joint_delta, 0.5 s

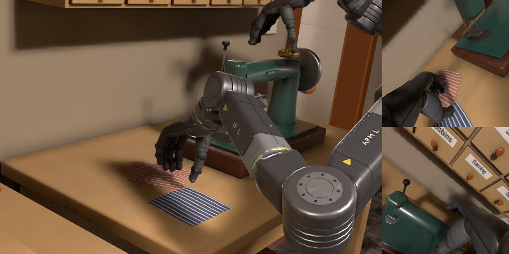R joints 111 17 -69 104 -110 108 -100, 473 1 272, 0 0 -100, 100 0 0, 96, tips 15 -12 123, 21 106 124, 4 106 125, -13 107 122, -28 104 102. L joints 9 64 4 126 58 -71 16, 439 348 38, 5 2 -100, -97 25 -5, 40, tips 15 -19 124, 21 -75 125, 4 -74 125, -13 -74 121, -28 -77 109. Torso joints 190. Camera -183 1167 445, 58 -76 -29, -78 -62 10

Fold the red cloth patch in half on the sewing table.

R500500500500500500500500 L483517503420639545299501t500500500i500500500m500500500r500500500l500500500
